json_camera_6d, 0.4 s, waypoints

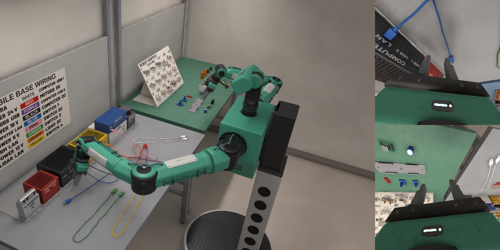R 110 -195 2217, -49 72 49, -7 53 -85, 60. L -533 261 1571, -37 85 38, 42 52 -75, 36. Base. Camera 1178, 9 -84 -53
{"right": {"position": [0.110, -0.195, 2.217], "rotation": [0.869, 0.449, 0.207, -0.071, 0.527, -0.847], "gripper": 0.060}, "left": {"position": [-0.533, 0.261, 1.571], "rotation": [0.833, 0.116, 0.542, 0.415, 0.516, -0.749], "gripper": 0.036}, "base": [0.000, 0.000, 0.000]}

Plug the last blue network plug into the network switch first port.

{"right": {"position": [0.110, -0.195, 2.217], "rotation": [0.869, 0.449, 0.207, -0.071, 0.528, -0.847], "gripper": 0.060}, "left": {"position": [-0.544, 0.302, 1.531], "rotation": [0.522, -0.123, 0.844, 0.813, 0.372, -0.448], "gripper": 0.036}, "base": [0.000, 0.000, 0.000]}
